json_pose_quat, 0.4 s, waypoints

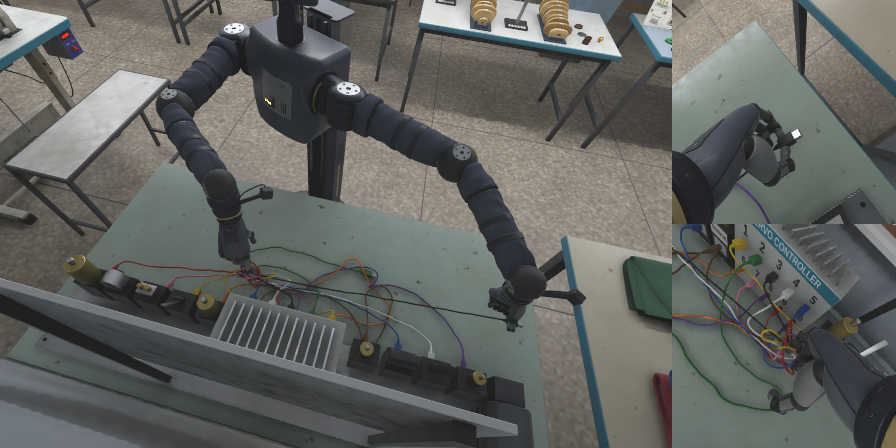R 485 267 101, -24 -1 -97, 69 70 -18, 43, tips 16 7 118, 14 87 120, 6 43 74, -10 41 66, -22 40 59. L 171 880 59, 36 38 -85, 85 25 47, 5, tips 18 -33 106, 18 -60 108, 7 -45 63, -10 -43 55, -22 -42 50. Base. Camera 684 677 862, -46 -34 -82, -65 76 5
{"right": {"position": [0.485, 0.267, 0.101], "rotation": [0.108, -0.384, -0.916, 0.052], "gripper": 0.043, "thumb": [0.016, 0.007, 0.118], "index": [0.014, 0.087, 0.120], "middle": [0.006, 0.043, 0.074], "ring": [-0.010, 0.041, 0.066], "little": [-0.022, 0.040, 0.059]}, "left": {"position": [0.171, 0.880, 0.059], "rotation": [0.041, 0.550, 0.791, 0.266], "gripper": 0.005, "thumb": [0.018, -0.033, 0.106], "index": [0.018, -0.060, 0.108], "middle": [0.007, -0.045, 0.063], "ring": [-0.010, -0.043, 0.055], "little": [-0.022, -0.042, 0.050]}, "base": [0.000, 0.000, 0.000]}

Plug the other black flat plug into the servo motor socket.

{"right": {"position": [0.480, 0.276, 0.106], "rotation": [0.108, -0.373, -0.920, 0.052], "index": [0.016, 0.086, 0.119], "middle": [0.006, 0.044, 0.074]}, "left": {"position": [0.170, 0.880, 0.058], "rotation": [0.042, 0.550, 0.791, 0.266], "gripper": 0.000, "thumb": [0.020, -0.049, 0.096], "index": [0.022, -0.043, 0.096], "ring": [-0.010, -0.044, 0.055], "little": [-0.022, -0.043, 0.050]}}
